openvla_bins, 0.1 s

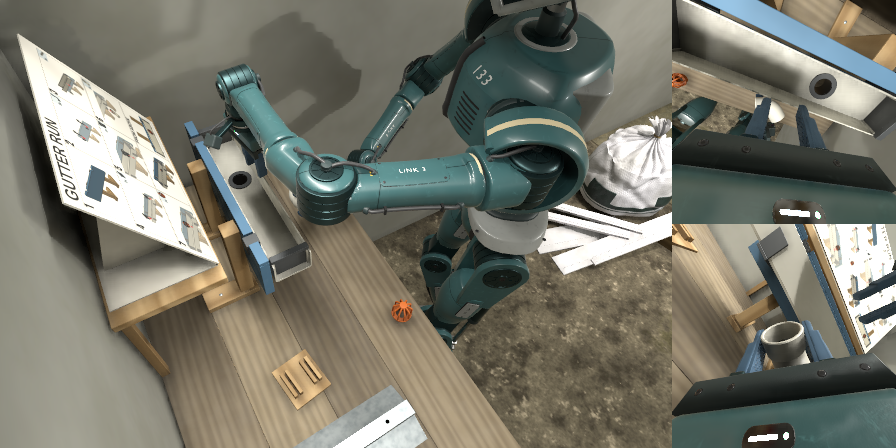R -83 -51 1136, -72 53 -44, -16 -75 -64, 49. L -172 -127 1022, 3 60 80, -61 -62 48, 36. Base. Camera 1043, 0 -59 -80

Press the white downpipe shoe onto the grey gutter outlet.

122 123 139 111 147 126 90 115 121 139 120 123 142 84 128 128 128
